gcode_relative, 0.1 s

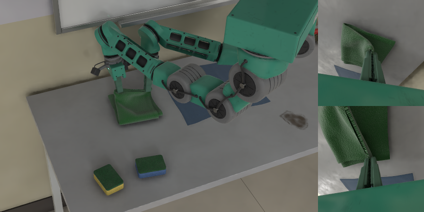R 470 -30 38, -5 20 -98, 73 -66 -17, 4. L 542 52 66, -20 4 -98, 72 -67 -17, 2. Base. Camera -250 1357 1356, 32 -67 -66, -89 -46 3

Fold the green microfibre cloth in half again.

T1 G91 G1 X3.9 Y-4.2 Z-3.6 A-0.1 B0.1 C-1.0 S0.0
T2 G91 G1 X5.4 Y-5.8 Z-11.0 A-0.1 B0.0 C-1.0 S0.0
